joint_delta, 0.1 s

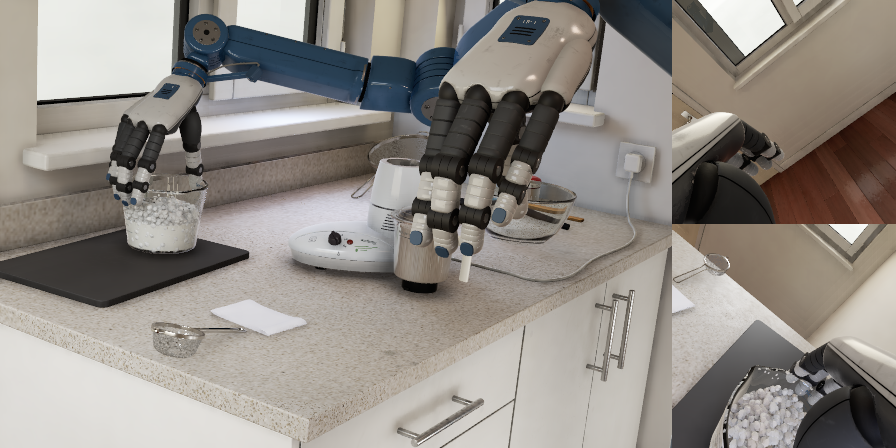R joints -21 46 59 72 73 -80 -59, 341 -944 119, 0 1 -100, 100 9 0, 136, tips 21 -19 174, 30 154 174, 5 148 179, -18 142 174, -39 138 150. L joints 53 -2 -42 85 9 -98 43, 827 -107 318, 0 0 -100, -100 0 0, 136, tips 21 15 175, 30 -148 177, 6 -149 178, -18 -150 173, -40 -147 146. Torso joints 615. Camera 1674 309 532, -81 -54 -24, -57 82 8

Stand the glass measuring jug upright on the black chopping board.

R500498498502497505497498t500541507i497472507m500486501r501497500l499505497
